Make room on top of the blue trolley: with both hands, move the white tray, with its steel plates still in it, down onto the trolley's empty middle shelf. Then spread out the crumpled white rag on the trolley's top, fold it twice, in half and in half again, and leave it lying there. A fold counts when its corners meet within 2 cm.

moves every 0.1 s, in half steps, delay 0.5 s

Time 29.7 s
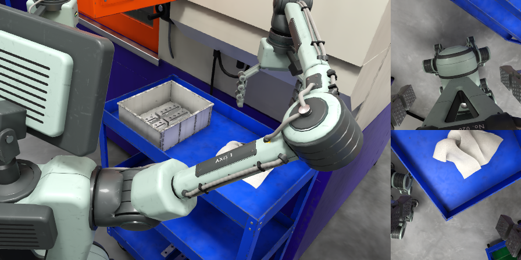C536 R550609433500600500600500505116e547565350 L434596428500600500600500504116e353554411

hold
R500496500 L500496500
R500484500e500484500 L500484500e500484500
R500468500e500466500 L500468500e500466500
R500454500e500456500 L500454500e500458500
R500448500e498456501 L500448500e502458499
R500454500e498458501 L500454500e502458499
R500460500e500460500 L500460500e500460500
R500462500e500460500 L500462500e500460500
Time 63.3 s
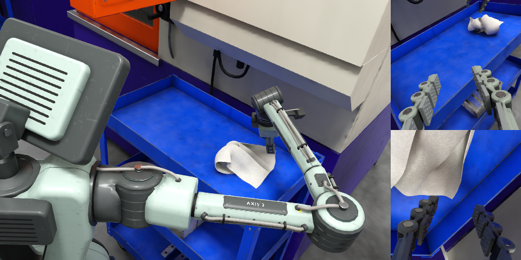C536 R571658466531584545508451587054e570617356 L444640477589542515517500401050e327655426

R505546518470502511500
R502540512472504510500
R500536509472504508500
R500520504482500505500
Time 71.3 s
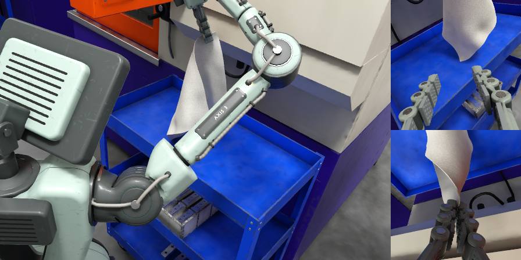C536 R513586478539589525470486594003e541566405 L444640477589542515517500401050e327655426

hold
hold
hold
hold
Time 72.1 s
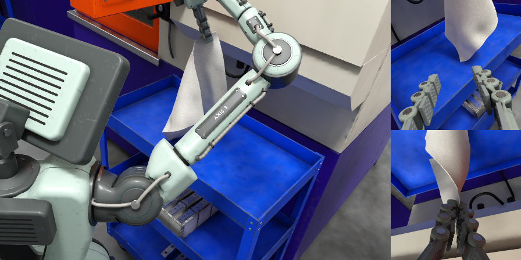C536 R513586478539589525470486594003e541566405 L444640477589542515517500401050e327655426

hold
hold
hold
hold
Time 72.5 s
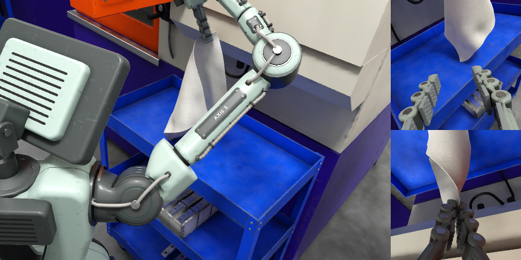C536 R513586478539589525470486594003e541566405 L444640477589542515517500401050e327655426

hold
hold
hold
hold
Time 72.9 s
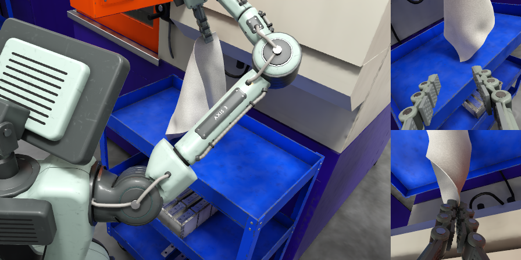C536 R513586478539589525470486594003e541566405 L444640477589542515517500401050e327655426

hold
hold
hold
hold
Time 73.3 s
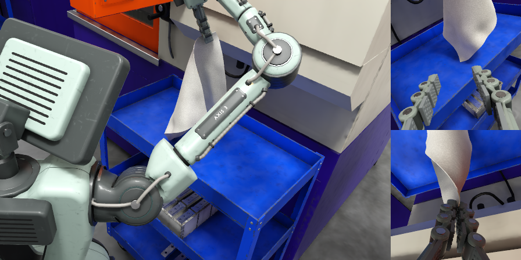C536 R513586478539589525470486594003e541566405 L444640477589542515517500401050e327655426

hold
hold
hold
R499500498499504503500 L501498493502498499510
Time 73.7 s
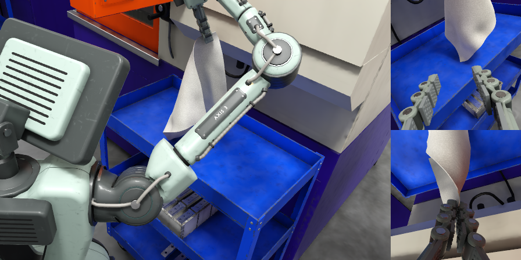C536 R513586478539589525470486594003e541566405 L444640477589542515517500401050e327655426

R499500498500508504500 L502496487
R498498496501510506500 L502496486501496497500
R498498496502514508500e496492493 L502496486
R497498495503518510500 L501496484499496498500
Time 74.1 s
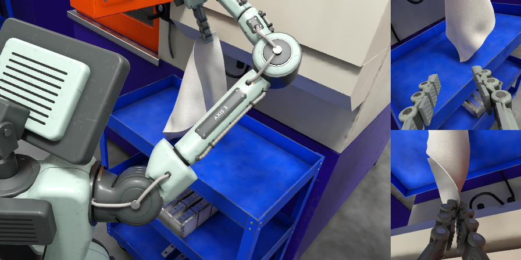C536 R513586478539589525470486594003e541566405 L444640477589542515517500401050e327655426

R497496490504522512500 L502496483499496498500
R496496488504528516500e498492492 L503498485501496497500
R496496488505534518500e498490488 L503496485
R492496484507542519500e499492489 L502496486501496497500
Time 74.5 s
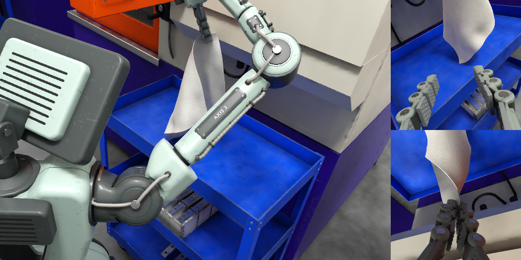C536 R513586477536590523477485596003e541566405 L444640474589541517519500402059e326655425

R491496482508548520500e501496488 L502496486
R489494479507554521500e500492487 L501496484500496500500
R487494475505560522500e499490485 L502496486500496500500
R484496474500566522500e494484485 L503496485501496497500
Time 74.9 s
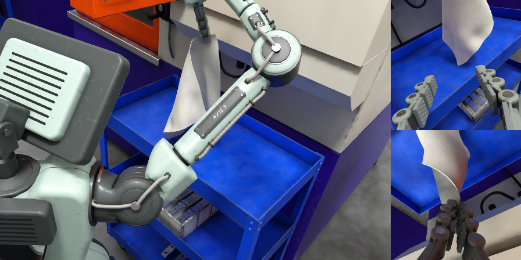C536 R512585475531593519498481598003e541565403 L445639471590540520522500402060e324656424

R483498473496570522500e489480483 L502498483
R482498473490572523500e487480484 L501496484501498497500
R482500473486574525500e490486489 L502496486501496497500
R485506476483574524500e498496492 L503496485
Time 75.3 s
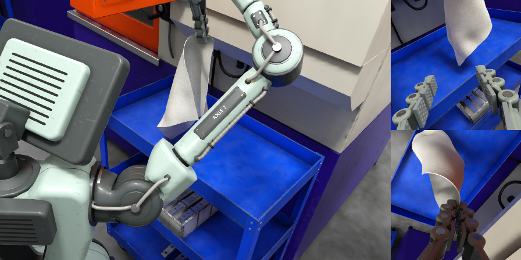C536 R510584471522597514539478590003e541563401 L445638467589539523525500403060e323656423

R489510479483572524500e508504494 L503496485500496500500
R493512486482570521500e512512498 L502496486499496498500
R495514491480566517500e519520506 L501496484501496497500
R497516495479560516500e523528510 L502496486
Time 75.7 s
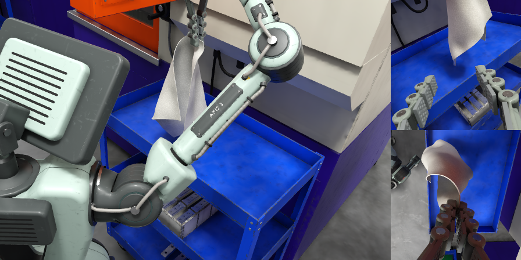C536 R506583465508600501582493556003e539559397 L446637464589537526527500404060e322656421

R501516497481552515500e527532509 L503496485499498498500
R502516499484544513500e528536510 L503496485499496498500
R500514500485538510500e527538509 L502496486501496497500
R502512499487532509500e524536508
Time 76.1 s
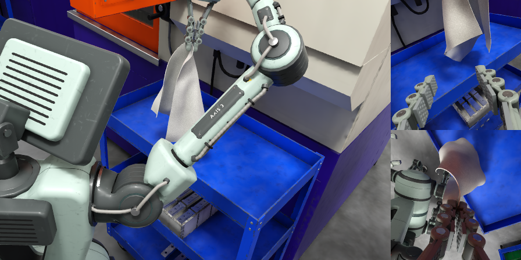C536 R504586460488599488599513504003e540560396 L446636460589536528530500405060e321656421

R503510501491526509500e522532504 L499500498
R503508501493520508500e519526501
R500506500494516505500e513520500
R500506500496512505500
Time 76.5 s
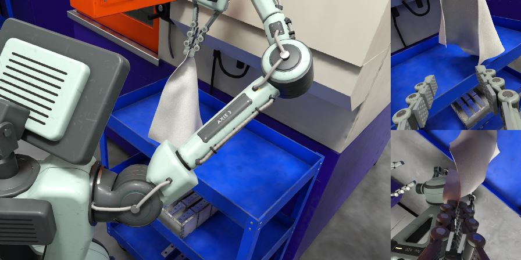C536 R504589460472594482591521464003e545567398 L447635457589534531533500406060e321657420

R500504500497508504500e509514500
hold
R500500500500502500500
hold
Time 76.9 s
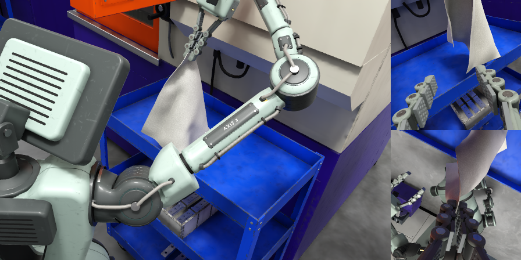C536 R504591460462591482581523446003e550574399 L447635456589534531534500406060e321657420

hold
hold
hold
hold
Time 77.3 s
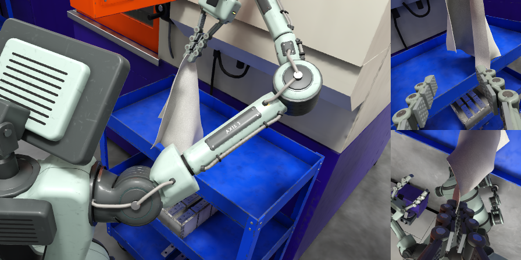C536 R504592460460590483578524442003e552576399 L447635456589534531533500406060e321657420

hold
hold
hold
hold
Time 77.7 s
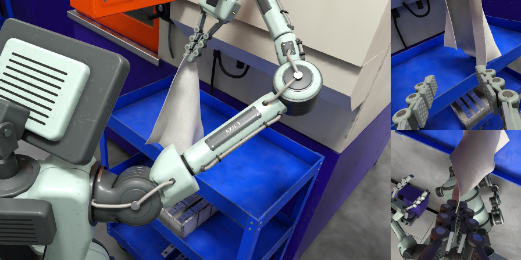C536 R504592460460590483577524441003e552576399 L447635456589534531533500406060e321657420

hold
hold
hold
hold
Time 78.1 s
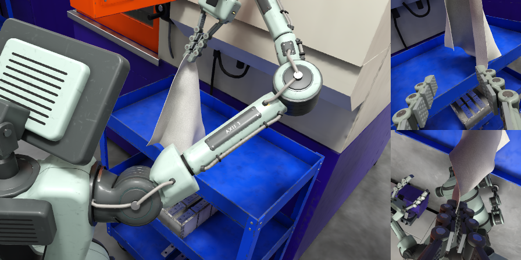C536 R504592460460590483578524441003e552576399 L447635456589534531533500406060e321657420

hold
hold
hold
hold
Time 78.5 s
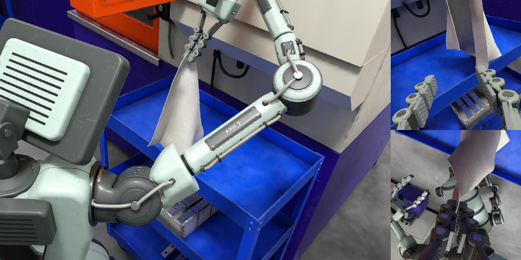C536 R504592460460590483578524441003e552576399 L447635456589534531533500406060e321657420

hold
hold
hold
hold
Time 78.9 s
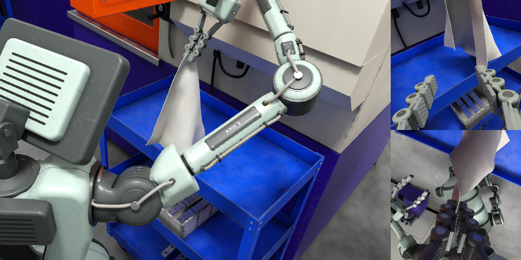C536 R504592460460590483578524441003e552576399 L447635456589534531533500406060e321657420

hold
hold
hold
hold
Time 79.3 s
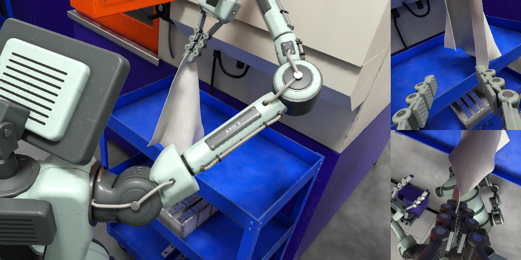C536 R504592460460590483578524441003e552576399 L447635456589534531533500406060e321657420

hold
hold
hold
hold
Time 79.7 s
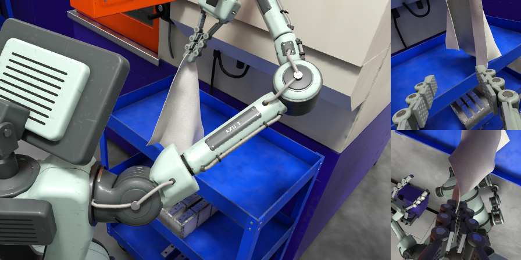C536 R504592460460590483578524441003e552576399 L447635456589534531533500406060e321657420

hold
L537504515500500500490
L572508530500498500500
R503502501 L584510535
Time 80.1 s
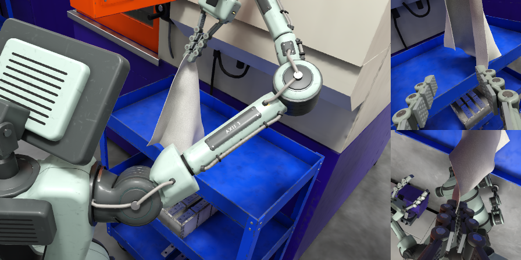C536 R504592460460590483578524441003e552576399 L447635456589534531533500406060e321657420

L581510534
L577510532500498500500
R500500500 L573512532
L567512528
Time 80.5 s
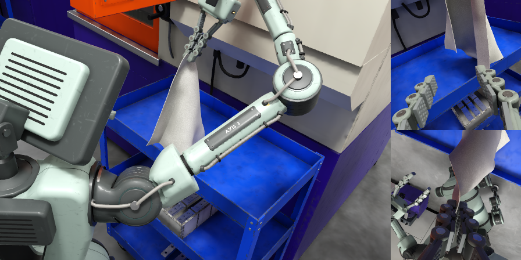C536 R504592460460590483578524441003e552576399 L452636459589534531533500406060e324658422

L560514525
L554514521
L550516519
L548516518
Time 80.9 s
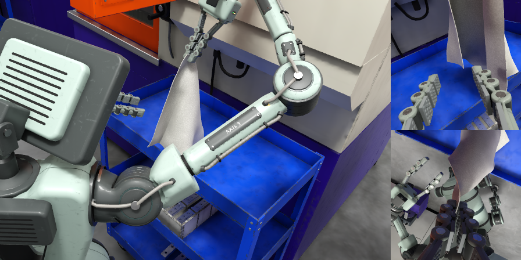C536 R504592460460590483578523441003e552576399 L470638466588534532534499406050e342660432

L542516516500498500460e536498508
L537514515500498500460
L531512511502500499460
L517508507
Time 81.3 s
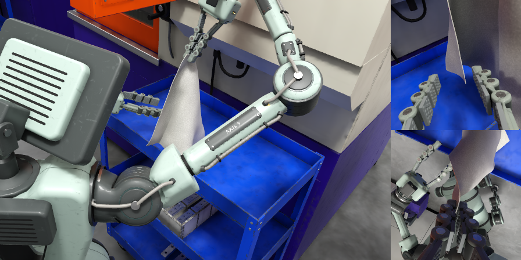C536 R504592460460590483578524441003e552576399 L483641472588534532534500406050e355661437

L504502503500500500460
L500498500500500500466
hold
L500500500
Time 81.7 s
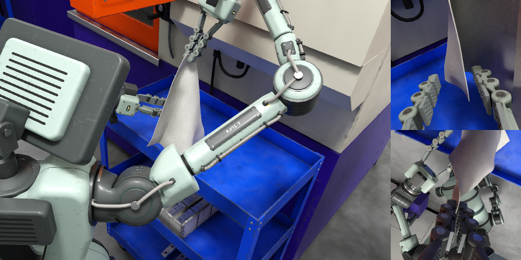C536 R504592460460590483578524441003e552576399 L493645475588534533535500406045e364661439

hold
hold
hold
hold
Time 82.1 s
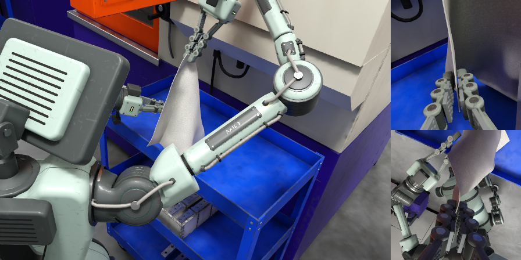C536 R504592460460590483578524441003e552576399 L494645476588534533535500406002e365661439

hold
R494502489503484492500 L484492495507504510500
R489504479503468485500e479468495 L469484492516508521500
R485504476504464482500e470450486 L463482490517512525500
R488504477506464481500e471452483 L467484488516512523500
R488506477506464481500e472458485 L468484490518512522500
R488504477506466481500e475464486 L466482491519512524500
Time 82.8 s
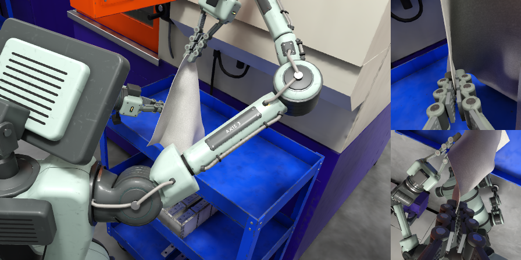C536 R504592460460590483578524441003e552576399 L494645476588534533535500406002e365661439

R487504475504466482500e480472488 L462480488519512524500
R488504472505464484500e486480487 L460478487517512525500
R487506471509462486500e494488485 L459476485517512525500
R485506467508462489500 L458472484520512526500
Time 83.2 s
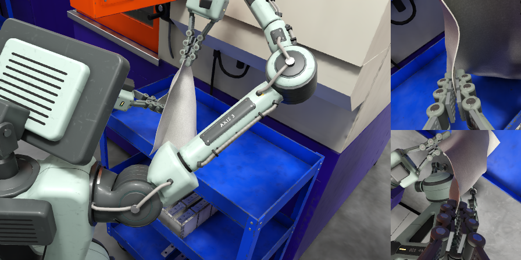C536 R501593455477595478592514464003e547568397 L486641473584544531526517405002e359651443

R483506464509464491500 L454468481521514527500
R484506461510464493500 L449466479522514529500
R482506457511462494500e520516490 L448464478522514529500
R481506456510460497500e522522495 L447464476522514529500
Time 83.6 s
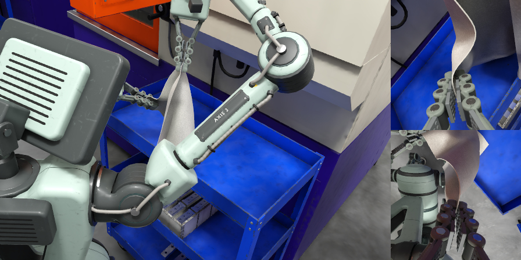C536 R499594449496598478600502492003e543561393 L478637471578554531513534407001e353640445

R482508457508462498500e520520494 L445464477522514529500
R479508459508464498500e518522500 L443462478522514529500
R474510459507464501500e517522507 L440460480521514527500
R471512461506464503500e514522510 L438460480521514527500
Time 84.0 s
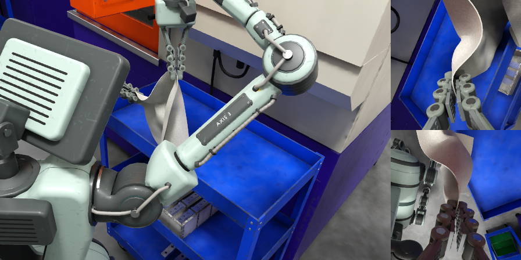C536 R495596441509599487598493520003e544561390 L467630467569564533495550414001e348627445

R466516466504468507500e512522514 L437464483518514527500
R466522470502472508500 L438470489517510525500
R469534484501478506500 L448490500513508520500
R476546497500484504500 L462514509507506514500
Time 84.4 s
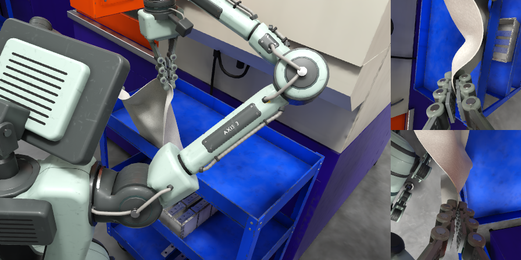C536 R490597432514599499587488548003e549566389 L455622461558572539474561425001e343614443

R483560515499490503500 L474542523503504510500
R489570526501496502500 L484562531
R491574530e505516518 L490572532497500504500
R493576531502500499500e502514517 L492574533497500504500
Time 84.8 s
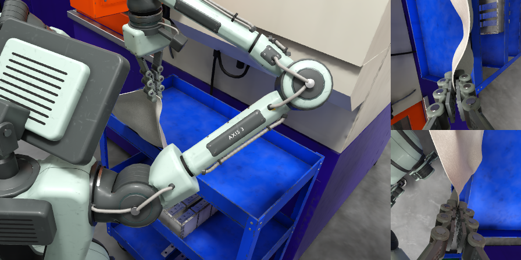C536 R484601424510599507573488568003e551570390 L441614458547576545455565439001e336605438

R493576531e500516522 L492574536499500503500
R492576531502500499500e498514526 L491574534497500504500
R492576531 L491572534
R492570529503500501500 L492568531498500501500
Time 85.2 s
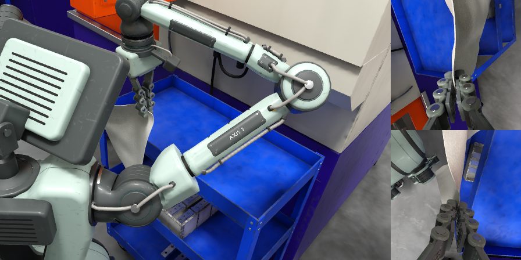C536 R479614426508599508567488573003e553574394 L434622462542578546448563442001e331609436

R496542518 L494542519498500501500
R498512505 L498512505
hold
hold
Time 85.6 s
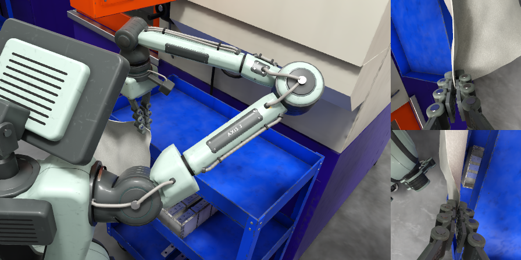C536 R478632433509599509567487573003e552577400 L432639469540580544446560441001e328619436

hold
hold
hold
hold
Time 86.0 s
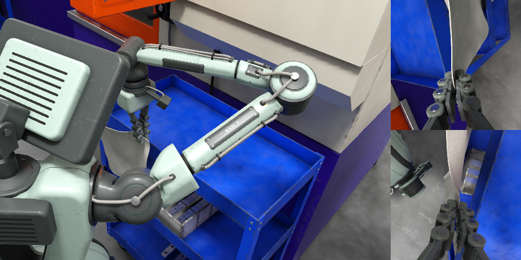C536 R476642437509599510567487573003e552579404 L431648474540581543446559440001e327625434

hold
hold
hold
hold
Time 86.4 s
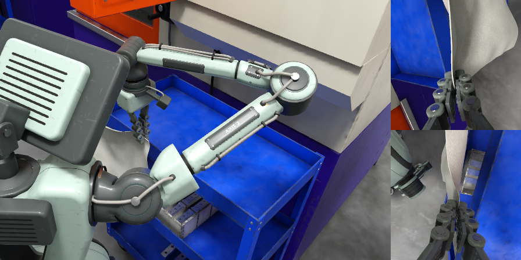C536 R476641437509599510567487573003e552579404 L431648474540581543445559440001e327625435

hold
hold
hold
hold
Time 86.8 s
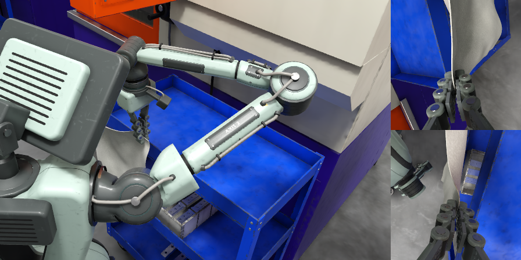C536 R476641437509599510567487573003e552579404 L431648474540581543446559440001e327625435

hold
hold
hold
hold
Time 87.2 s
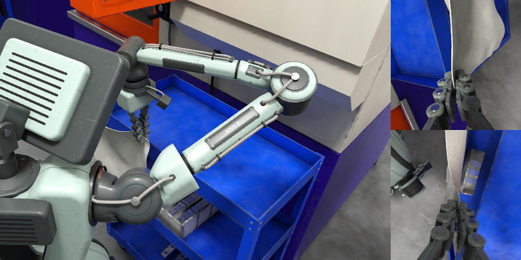C536 R476641437509599510567487573003e552579404 L431648474540581543446559440001e327625435

hold
hold
hold
hold
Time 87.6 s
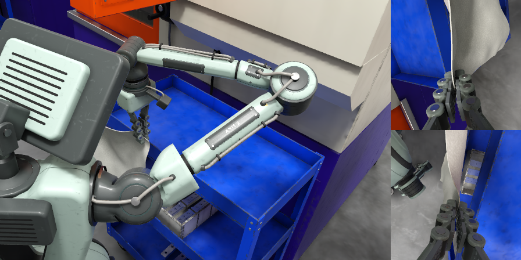C536 R476641437509599510567487573003e552579404 L431648474540581543446559440001e327625435

hold
hold
hold
hold
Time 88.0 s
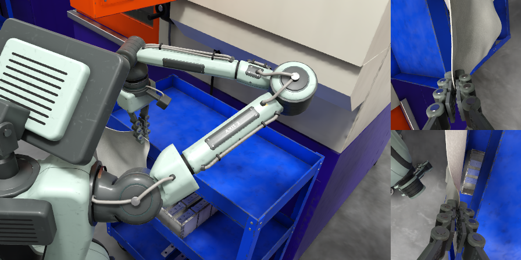C536 R476641437509599510567487573003e552579404 L431648474540581543446559440001e327625435

hold
hold
hold
hold
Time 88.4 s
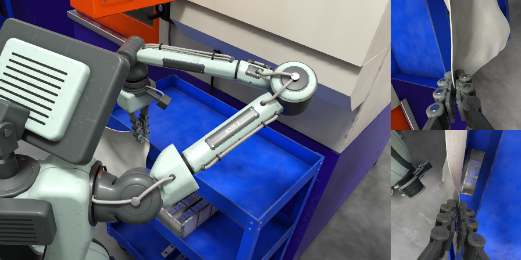C536 R476641437509599510567487573003e552579404 L431648474540581543446559440001e327625435

hold
hold
hold
hold
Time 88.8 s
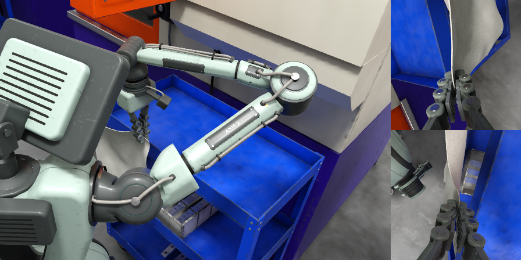C536 R476641437509599510567487573003e552579404 L431648474540581543446559440001e327625435

hold
hold
hold
hold
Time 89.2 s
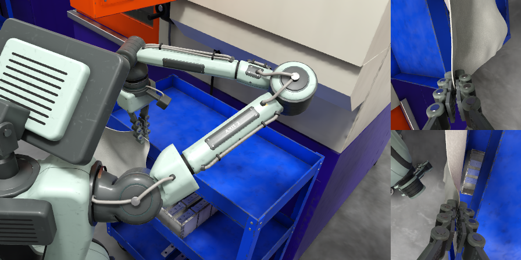C536 R476641437509599510567487573003e552579404 L431648474540581543446559440001e327625435

hold
hold
hold
hold
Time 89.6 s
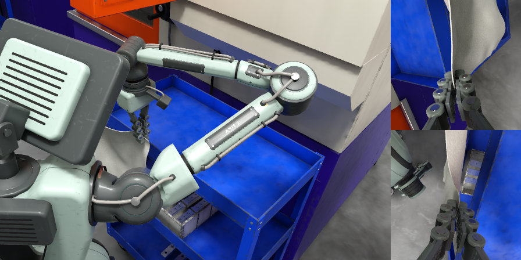C536 R476641437509599510567487573003e552579404 L431648474540581543446559440001e327625435

hold
hold
R527514526504500495500 L522510525502500499500
R552528552509500491500 L541518549504500498500
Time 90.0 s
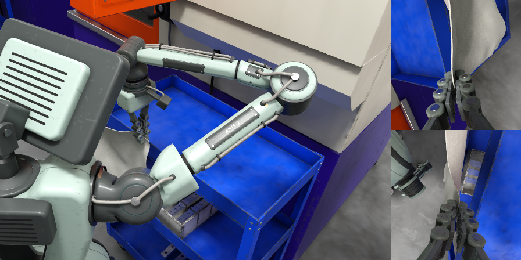C536 R476641437509599510567487573003e552579404 L431648474540581543446559440001e327625435

R563534560509500491500e520530492 L550522557503500496500
R559530557511500490500e520528490 L547520556504500495500
R557530558511500490500e515528494 L548518558506500495500
R559530562509500491500e515528494 L551522559506500495500
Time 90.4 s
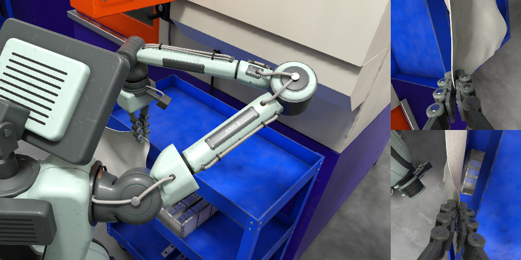C536 R477642438509599511567486573003e553581403 L432648474540581544446559440001e329625436

R558528560510500493500e514526493 L551522559506500495500
R558528560510500493500 L554520560506500495500
R557528563508500494500e512534501 L554520560506500495500
R557530563506500495500e511538503 L555522562506500495500
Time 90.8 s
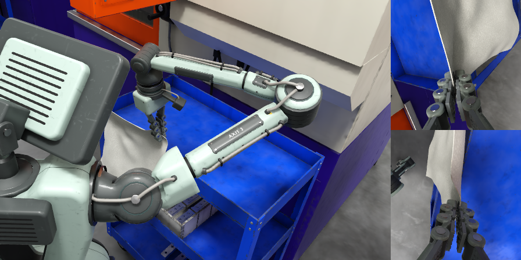C536 R490649451516597518565476572003e557588402 L442653487542579545447561442001e339628441

R557528563508500494500 L555522562508500494500
R557526563508498494500 L556522561508500494500
R557526563508498494500e505526504 L556522561508500494500
R557528563508500494500e504528507 L556524561508498494500
